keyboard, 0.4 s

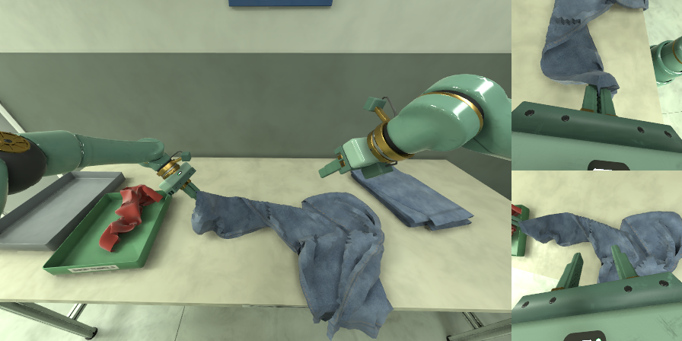R 188 247 325, -27 82 51, 93 9 35, 49. L -193 431 412, 62 76 -18, -27 0 -96, 3. Base. Head 0 37. Camera 1392, 0 60 80, 100 0 0

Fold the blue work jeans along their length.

L> a15 f56 s6 x1
